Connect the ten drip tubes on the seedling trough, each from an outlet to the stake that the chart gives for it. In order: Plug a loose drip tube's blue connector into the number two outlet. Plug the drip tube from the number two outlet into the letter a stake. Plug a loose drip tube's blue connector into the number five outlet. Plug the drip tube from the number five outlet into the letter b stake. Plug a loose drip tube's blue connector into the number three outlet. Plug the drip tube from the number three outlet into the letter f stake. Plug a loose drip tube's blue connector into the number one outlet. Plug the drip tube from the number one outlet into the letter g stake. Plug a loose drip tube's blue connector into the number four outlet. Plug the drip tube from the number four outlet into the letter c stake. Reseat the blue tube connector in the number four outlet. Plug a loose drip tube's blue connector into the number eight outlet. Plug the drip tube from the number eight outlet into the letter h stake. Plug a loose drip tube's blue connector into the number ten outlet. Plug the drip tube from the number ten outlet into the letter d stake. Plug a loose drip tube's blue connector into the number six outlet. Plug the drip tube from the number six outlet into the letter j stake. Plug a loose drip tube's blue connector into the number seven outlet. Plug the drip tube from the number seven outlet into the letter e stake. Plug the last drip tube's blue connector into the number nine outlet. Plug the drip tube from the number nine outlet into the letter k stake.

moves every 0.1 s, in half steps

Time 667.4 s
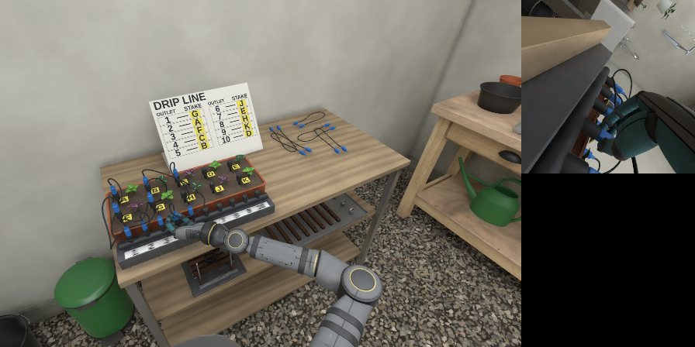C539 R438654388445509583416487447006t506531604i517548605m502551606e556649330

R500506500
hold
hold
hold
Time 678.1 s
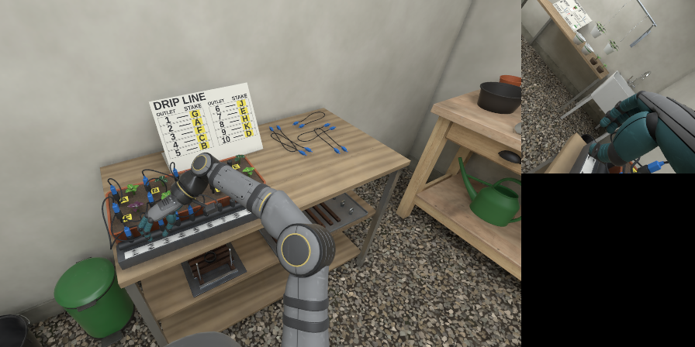C539 R437639362474596488420471448026t513520605i518559605m504559605e520604326

R626436526498480451500
R616428512500484456500e459488487
R602428501501486462500
R586434494501490468500e469490486
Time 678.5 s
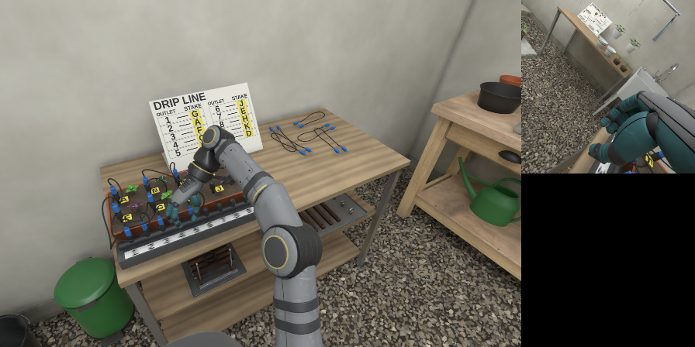C539 R456629365498599486420490441026t513520605i518559605m504559605e513602324

R566444491501492475500
R548460492501494481500
hold
R514490498
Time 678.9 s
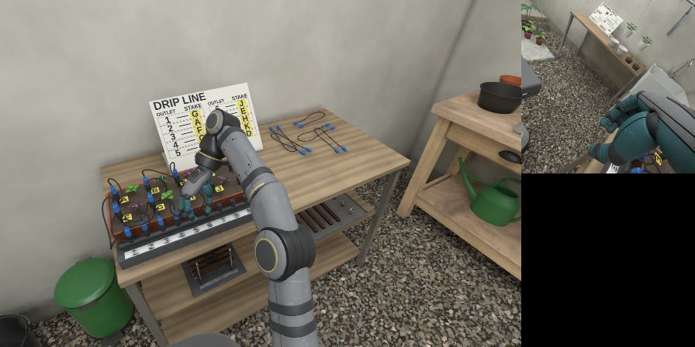C539 R464622364509599487422499438026t513520605i518559605m504559605e510601323

hold
hold
hold
hold
B501498500
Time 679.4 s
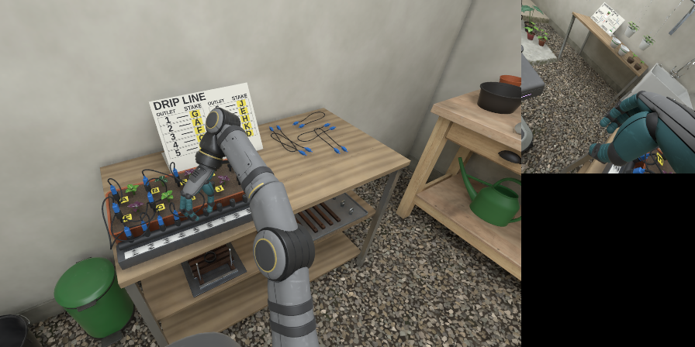C539 R465621364511599486422500438026t513520605i518559605m504559605e510601323

B504493500
R502500501 B508486500
B513479500
B517473500
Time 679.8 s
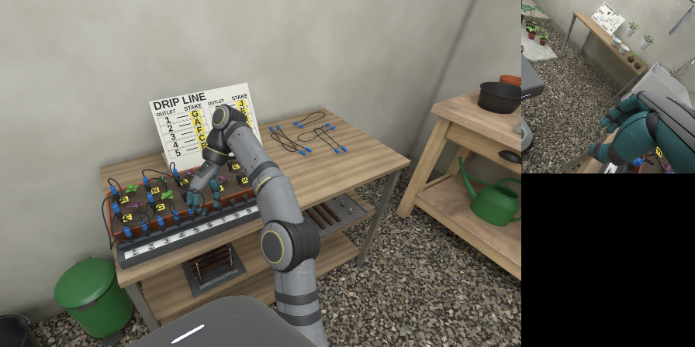C539 R468621368511599487422500437026t513520605i518559605m504559605e514601327

B521467500
B524461500
B527455500
B530449500
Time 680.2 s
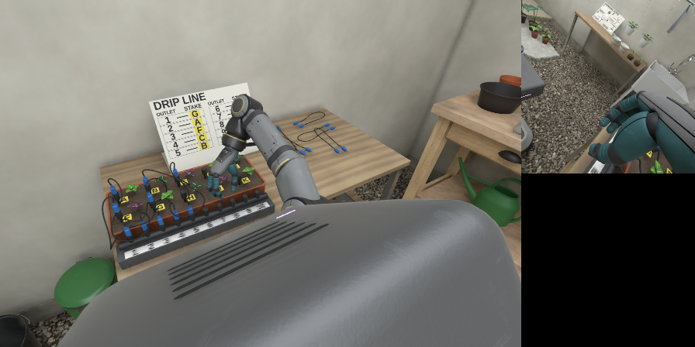C539 R480621385511599487422500437026t513520605i518559605m504559605e523601341

B533445500
B536441500
B538439499
B539436499
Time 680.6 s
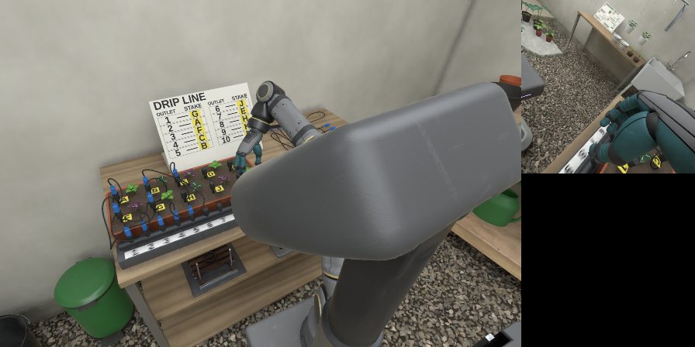C539 R496621408510599486422500438026t513520605i518559605m504559605e539601363

B540434500
B541432500
B541432500
B541433500
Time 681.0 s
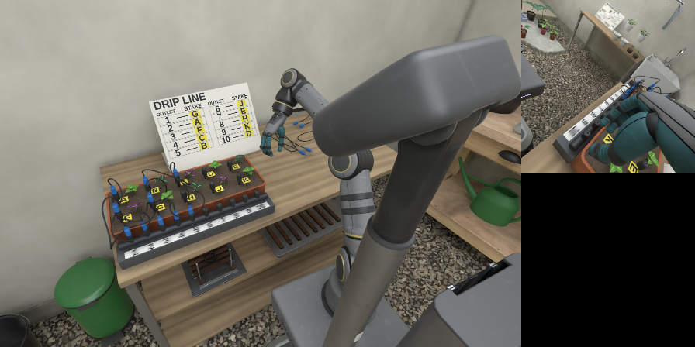C539 R514621433510599486422500438026t513520605i518559605m504559605e557601389

B540434500
B539436500
B538438500
B536441500
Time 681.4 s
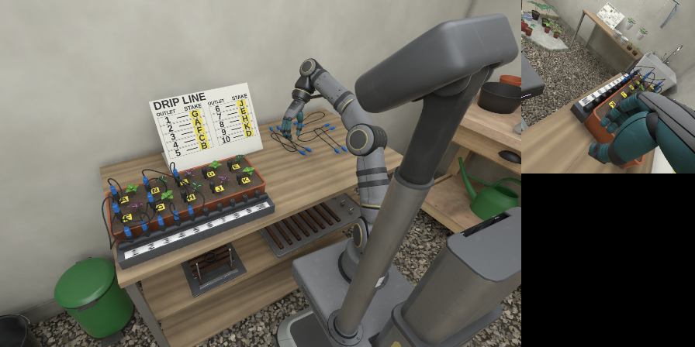C539 R529621455510599486422500438026t513520605i518559605m504559605e574601413

B533444499
B530449499
B528454500
B525460500
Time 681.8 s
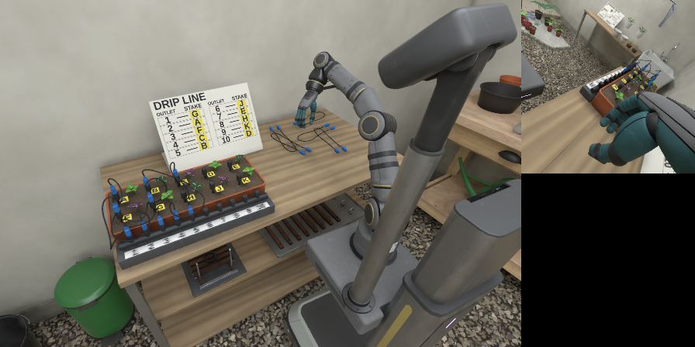C539 R545621477510599486422500438026t513520605i518559605m504559605e588601433

B521466500
B517472500
B513478500
B509485500
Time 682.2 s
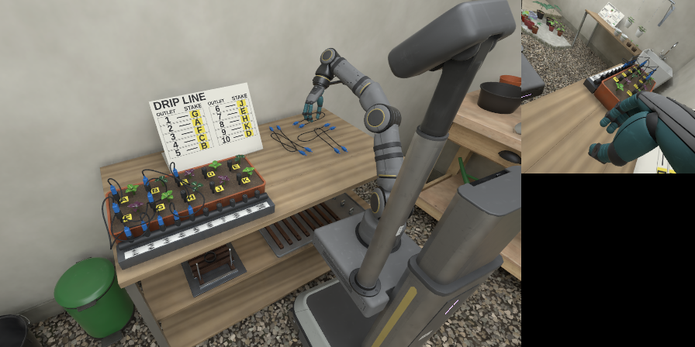C539 R552621487510599486422500438026t513520605i518559605m504559605e596601444

B505492500
hold
hold
hold
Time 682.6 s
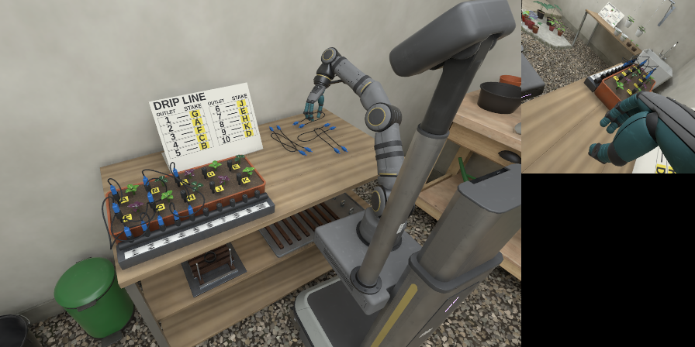C539 R552621488510599486422500438026t513520605i518559605m504559605e598601446

hold
R501502502
R500512508
R499528519500498500500t500501500i500499500
R497550532500496500500m500499500
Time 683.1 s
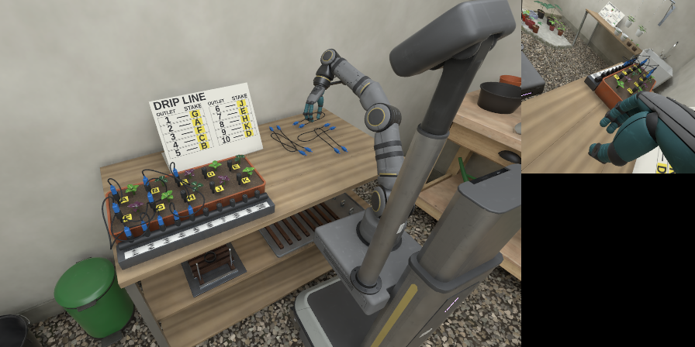C539 R552624489511599486422500437025t513521605i518558605m504559605e597602447

R496570543500494500500t500502500i500498500m500497500
R492592550500492500500t500505499i500497499m500499500
R490608557500492500500t500502500i500498500m500498500
R487620556t500503500i500498500
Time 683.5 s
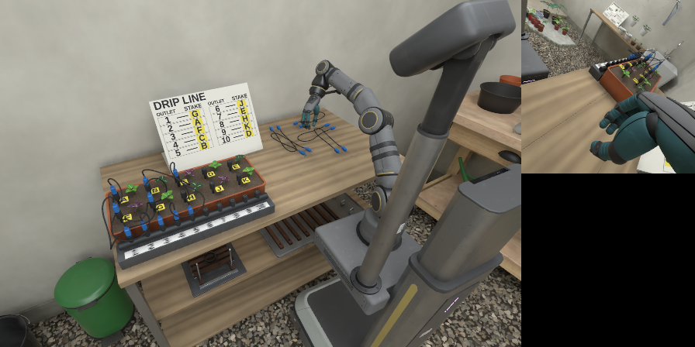C539 R551637497511598486425499434020t513524604i518556605m504557605e596608452

R487626554500494500500t501506498i500496499m500498499
R488622545t500499500i500501500m500499500
R490612536i500501500
R493592527
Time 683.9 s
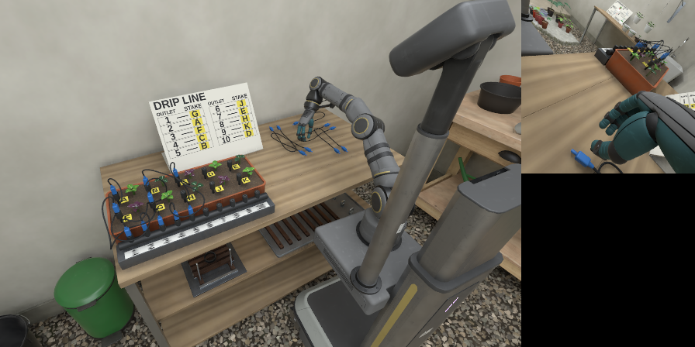C539 R549653503511598486426499433018t513525604i518555605m504555605e593617458

R495570520
R497544511
hold
R499508502
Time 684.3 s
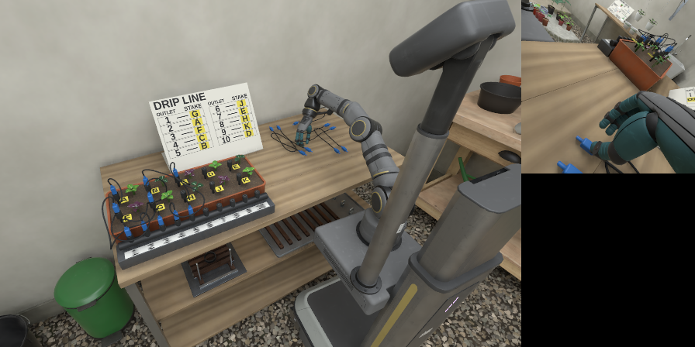C539 R549662505511598487426500433020t513523604i518555605m504555605e592621460

hold
hold
hold
R500504500
R498508499
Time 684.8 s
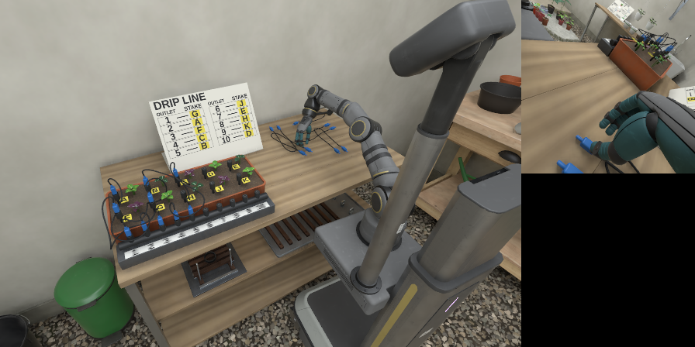C539 R549663505511598487426500433020t513523604i518555605m504555605e592621460

R498518499
R497524497
R497528497500502500500
R497530497
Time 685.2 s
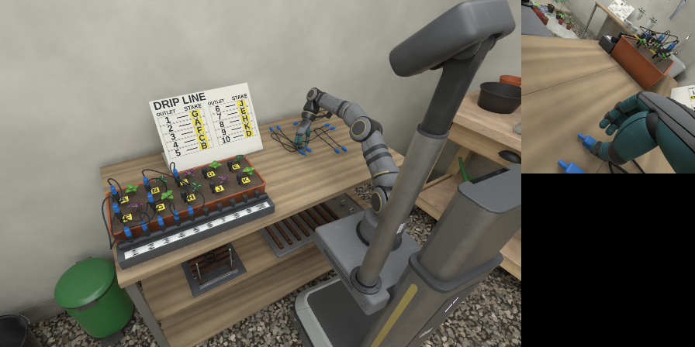C539 R548666505511598487426500433020t513523604i518555605m504555605e593621460

R498526499
R498522501
R498514501
hold
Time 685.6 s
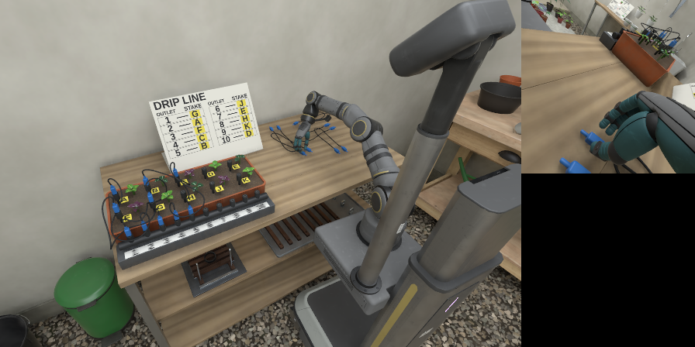C539 R548670505511598487425500434020t513523604i518555605m504555605e593621461

hold
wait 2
R502500501
R504502501502500499500
R504504501
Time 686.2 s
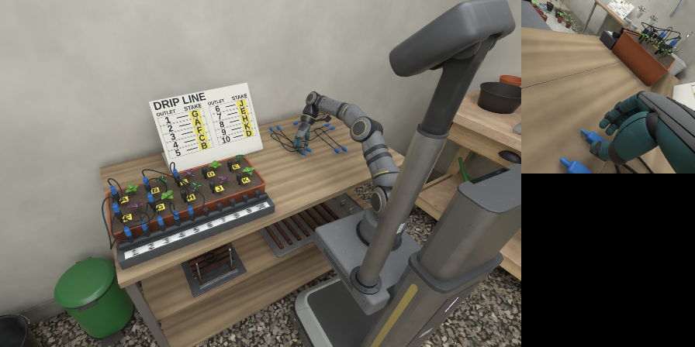C539 R548670505511598487425500434020t513523604i518555605m504555605e593621461

R502508501
R501510502
R501510502
R500510500
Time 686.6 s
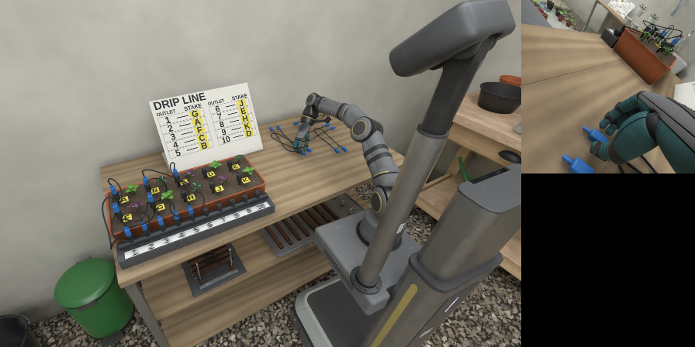C539 R548672505512599487425500434020t513523604i518555605m504555605e594621461

R502508499
R502508499
hold
R500504500
